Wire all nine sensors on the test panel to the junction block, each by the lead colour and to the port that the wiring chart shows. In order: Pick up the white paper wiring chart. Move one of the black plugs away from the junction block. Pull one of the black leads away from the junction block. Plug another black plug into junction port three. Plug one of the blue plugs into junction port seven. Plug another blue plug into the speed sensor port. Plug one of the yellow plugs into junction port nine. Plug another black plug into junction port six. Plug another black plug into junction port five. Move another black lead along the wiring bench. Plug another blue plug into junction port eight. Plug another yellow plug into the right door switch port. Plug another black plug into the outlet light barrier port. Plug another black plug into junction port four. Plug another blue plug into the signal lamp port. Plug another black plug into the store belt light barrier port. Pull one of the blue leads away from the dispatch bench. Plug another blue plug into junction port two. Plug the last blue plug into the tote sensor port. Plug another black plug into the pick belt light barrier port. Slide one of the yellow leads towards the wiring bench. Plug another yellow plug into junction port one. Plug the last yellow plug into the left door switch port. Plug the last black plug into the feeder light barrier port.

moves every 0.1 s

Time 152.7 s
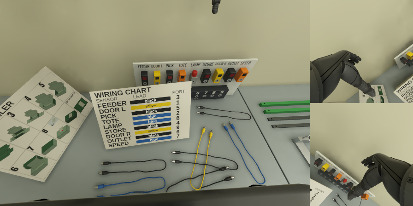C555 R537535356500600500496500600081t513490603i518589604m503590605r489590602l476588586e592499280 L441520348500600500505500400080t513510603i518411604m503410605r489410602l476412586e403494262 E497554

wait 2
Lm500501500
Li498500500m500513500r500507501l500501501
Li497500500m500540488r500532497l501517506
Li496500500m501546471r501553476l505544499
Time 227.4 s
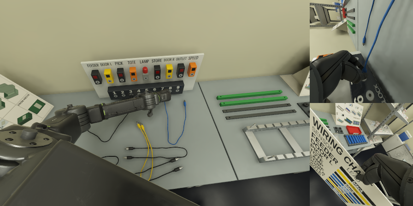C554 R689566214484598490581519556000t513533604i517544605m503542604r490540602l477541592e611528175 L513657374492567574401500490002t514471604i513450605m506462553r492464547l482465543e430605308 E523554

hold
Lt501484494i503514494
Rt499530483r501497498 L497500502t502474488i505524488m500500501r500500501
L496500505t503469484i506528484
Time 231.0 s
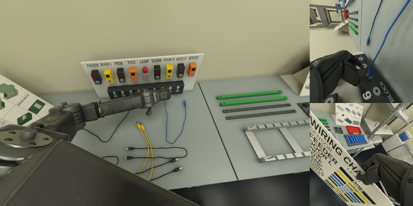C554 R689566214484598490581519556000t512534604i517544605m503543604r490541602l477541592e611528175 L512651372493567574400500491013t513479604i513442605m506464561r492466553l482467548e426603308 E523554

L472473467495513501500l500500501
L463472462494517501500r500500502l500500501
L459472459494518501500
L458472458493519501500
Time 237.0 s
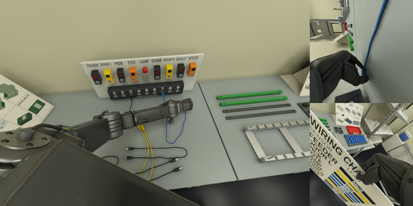C554 R689566214484598490581519556000t512534604i517544605m503543604r490541602l477541592e610528175 L546669367506567574400503505012t513478604i513443605m506463562r492466555l482467550e459611305 E523554

Li500504500
Lt500497500i500504500
Lt500497500i500504500
Lt500497500i500504500
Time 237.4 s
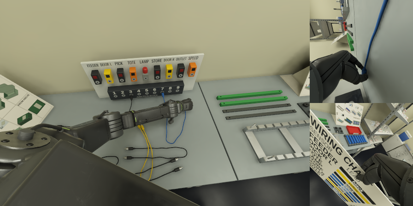C554 R689566214484598490581519556000t512534604i517544605m503543604r489541602l477541592e610528175 L546669367506567574400503505005t513474604i513448605m506463562r492466555l482467550e459611305 E523554

Lt500497500i500505500
Lt500499500i500502500
Lt500494498i501506498m500500499r500500499
Lt501489496i502511495m500500497r500500497l500500498
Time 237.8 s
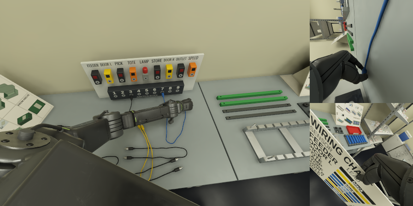C554 R689566214484598490581519556000t512534604i517544605m503543604r489541602l477541592e610528175 L546669367506567574400503505003t513473604i513450605m506463562r492466555l482467550e459611305 E523554

Lt501487496i502512495l501500498
Lt501487496i502512496m500500497
Lm500500497r500500498l501499498
Lr500500498l500500498
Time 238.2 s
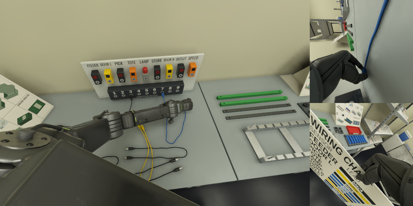C554 R689566214484598490581519556000t512534604i517544605m503543604r489541602l477541592e610528175 L546669367506567574400503505002t513472604i513451605m506463558r492466552l483467547e459611305 E523554

Lm500500497r500500498l500500498
hold
L499499498m500500498r500500498l500500498
L498496493m500500498r500500498
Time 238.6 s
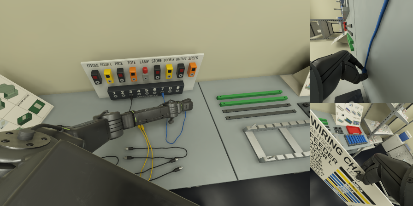C554 R689566214484598490581519556000t512534604i517544605m503543604r489541602l477541592e610528175 L546669367506567574400503505002t513472604i513451605m506463555r492466550l482467545e458611305 E523554

L498492486
L498484483
L498477482m500499499r499499499l500499499
L498475485
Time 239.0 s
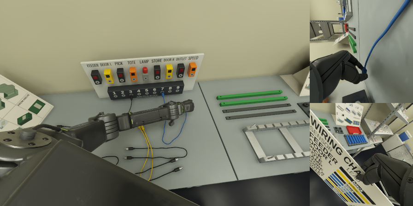C554 R689566214484598490581519556000t512534604i517544605m503543604r489541602l477541592e610528175 L546663361506567574400503505003t513472604i513451605m506462553r492466548l482466544e454612304 E523554

L498476488
L498483493
Lr500499499l500499499
hold
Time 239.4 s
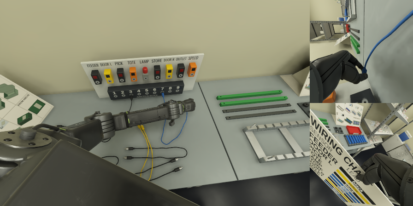C554 R689566214484598490581519556000t512534604i517544605m503543604r489541602l477541592e610528175 L545658359506567574400503505003t513472604i513451605m506462553r491465547l482465543e451612304 E523554

L499499499
hold
hold
hold
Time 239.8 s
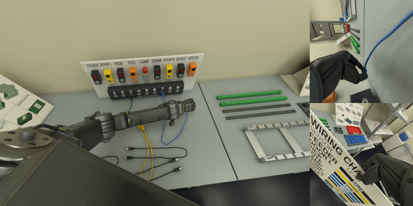C554 R689566214484598490581519556000t512534604i517544605m503543604r489541602l477541592e610528175 L545658359506567574400503505003t513472604i513451605m506462553r491464547l482465543e451612304 E523554

L499489496
L500477493
L501461491500499500500
L503449492500498500500
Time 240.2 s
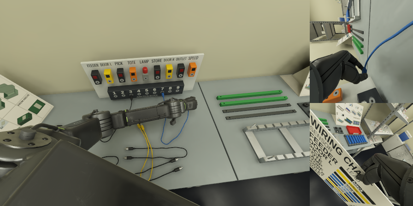C554 R689566214484598490581519556000t512534604i517544605m503543604r489541602l477541592e610528175 L546650357505567574400503505003t513472604i513451605m506462553r491464547l482465543e449611306 E523554

L506441496500496501500
L510437502499494501500e514483520
L514438508499492502500
L517442512499490502500
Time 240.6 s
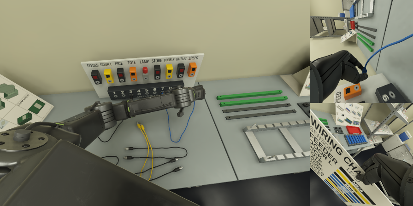C554 R689566214484598490581519556000t512534604i517544605m503543604r489541602l477541592e611528175 L550629358499568574400502497003t513472604i513451605m506462553r491464547l482465543e453606311 E523554

Rt501530484i499480489 L514460518499491501500
L509481525499493501500
L502499531
L497508534
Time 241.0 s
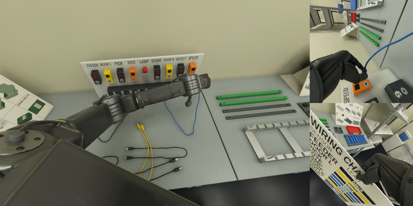C554 R689566214484598490581519556000t512534604i517544605m503543604r489541602l477541592e610528175 L553623367492568573401500490003t513472604i513451605m506462553r491464547l482465543e460601315 E523554

L495511531
L495511527
L496507517
hold
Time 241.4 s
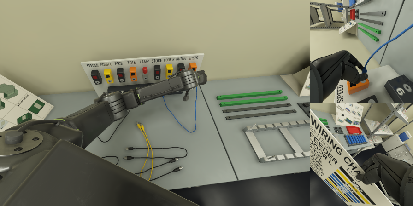C554 R689566214484598490581519556000t512534604i517544605m503543604r489541602l477541592e610528174 L552627375492568573401500490003t513472604i513451605m506462553r491464547l482465543e462599316 E523554

L498500502
hold
hold
hold
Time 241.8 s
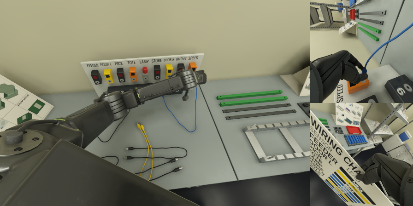C554 R689566214484598490581519556000t512534604i517544605m503543604r489541602l477541592e610528175 L552627376493568573401500490003t513472604i513451605m506462553r491464547l482465543e462599317 E523554

hold
hold
L498500498
hold
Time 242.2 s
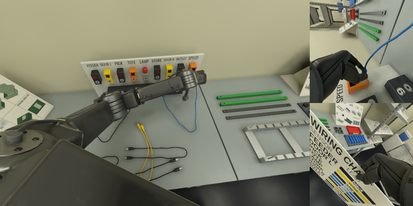C554 R689566214484598490581519556000t512534604i517544605m503543604r489541602l477541592e610528175 L552627376493568573401500490003t513472604i513451605m506462553r491464547l482465543e462599317 E523554

hold
hold
L499499503
L500499505
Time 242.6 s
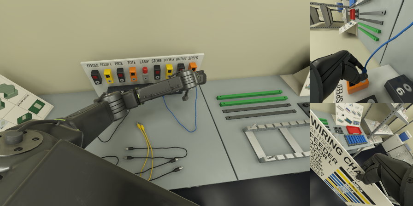C554 R689566214484598490581519556000t512534604i517544605m503543604r489541602l477541592e610528175 L552627376493568573401500490003t513472604i513451605m506462553r491464547l482465543e462599317 E523554

L500499506
L499499506
L498498505
L498498505
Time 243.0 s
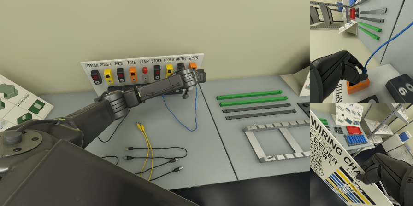C554 R689566214484598490581519556000t512534604i517544605m503543604r489541602l477541592e610528175 L552627378493568573401500490003t513472604i513451605m506462553r491464547l482465543e463598317 E523554

L497499505
L497499505
hold
hold
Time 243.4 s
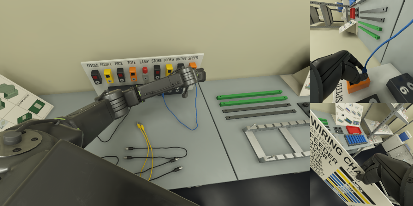C554 R689566214484598490581519556000t512534604i517544605m503543604r489541602l477541592e610528175 L552627379493568573401500490003t514472604i513451605m506462553r491464547l482465543e463598318 E523554

hold
hold
Lt501480492i504520491l500501501
L497500502t502470485i506529483
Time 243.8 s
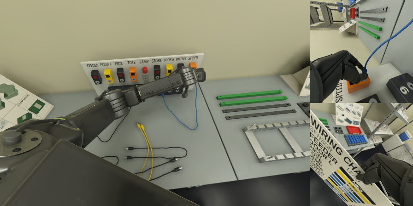C554 R689566214484598490581519556000t512534604i517544605m503543604r489541602l477541592e610528175 L552627380493568573401500490002t514471604i513451605m506462553r491464547l481465543e463598318 E523554

L496500504
L495501507t502469484i506530482l501500500
L494501510r500499500
L493501511
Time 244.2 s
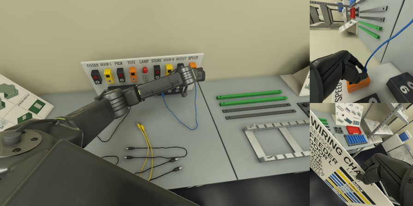C554 R689566214484598490581519556000t512534604i517544605m503543604r489541602l477541592e610528176 L552627381493568573400500490001t514471604i514451605m506462553r491464547l482465543e463597319 E523554

L494501510
L494501509
hold
hold
